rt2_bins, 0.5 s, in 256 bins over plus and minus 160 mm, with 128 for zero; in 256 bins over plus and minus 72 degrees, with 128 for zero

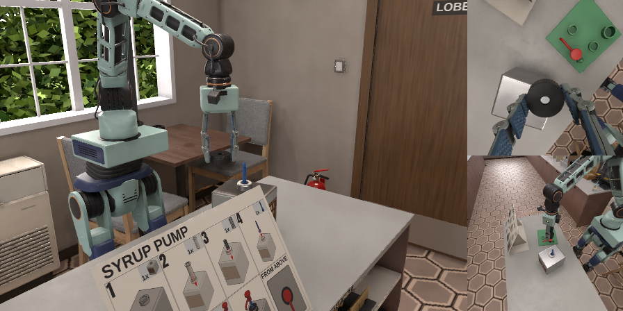R 530 -19 279, 0 -1 -100, -67 -75 0, 56. Camera 1215 -774 598, -62 73 -30, 77 64 -1

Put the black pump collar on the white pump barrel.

0 133 168 129 129 128 157 169
